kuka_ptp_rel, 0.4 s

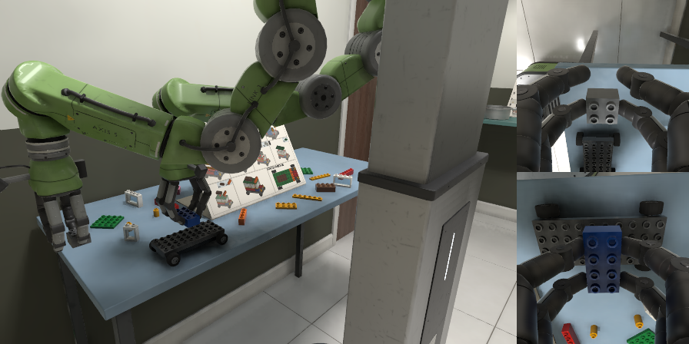R joints -63 10 35 51 40 -119 14, 302 231 89, 0 -1 -100, 1 100 -1, 25, tips 18 -21 146, 18 21 146, -18 21 146, -18 -21 146. L joints 50 -12 33 91 123 145 -108, 310 471 119, 0 0 -100, 100 -1 0, 22, tips 18 19 146, 18 -19 146, -18 -21 147, -18 21 147. Torso joints 767. Base. Camera -306 587 413, 69 -66 -31, -69 -72 0

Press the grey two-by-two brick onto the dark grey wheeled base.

R: PTP_REL {A1 -1.10, A2 6.65, A3 -6.29, A4 -5.31, A5 -3.86, A6 7.17, A7 -3.17}
R: GRIP(11.0)
L: GRIP(22.6)
L: SET_middle({middle_x 0.0, middle_y 1.0, middle_z -1.0})
L: SET_ring({ring_x 0.0, ring_y -1.0, ring_z -0.5})
